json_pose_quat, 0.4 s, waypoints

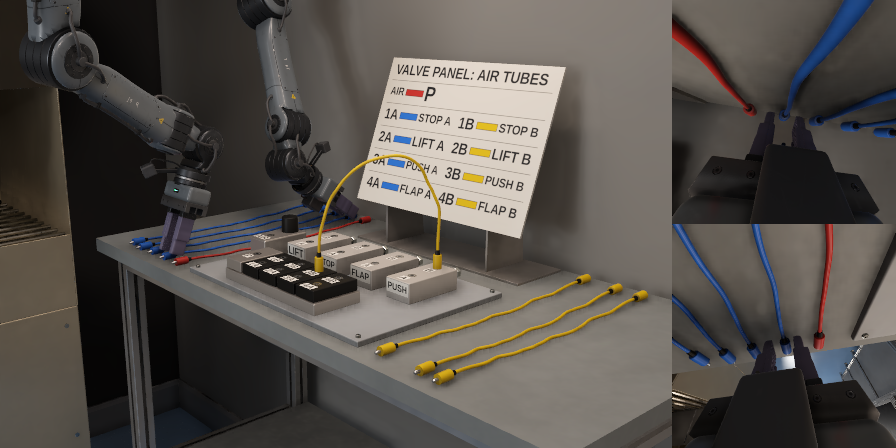R 108 12 23, -25 -26 -93, 72 -69 0, 28. L 416 331 25, 56 57 -60, -71 70 0, 28. Base. Camera 599 -1499 472, -11 96 -25, 99 11 -1
{"right": {"position": [0.108, 0.012, 0.023], "rotation": [0.071, 0.904, 0.386, -0.168], "gripper": 0.028}, "left": {"position": [0.416, 0.331, 0.025], "rotation": [0.411, -0.346, 0.825, 0.173], "gripper": 0.028}, "base": [0.000, 0.000, 0.000]}

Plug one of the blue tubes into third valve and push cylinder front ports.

{"right": {"position": [0.107, 0.010, 0.015], "rotation": [0.070, 0.905, 0.386, -0.166], "gripper": 0.000}, "left": {"position": [0.420, 0.335, 0.017], "rotation": [0.412, -0.343, 0.827, 0.171], "gripper": 0.000}}
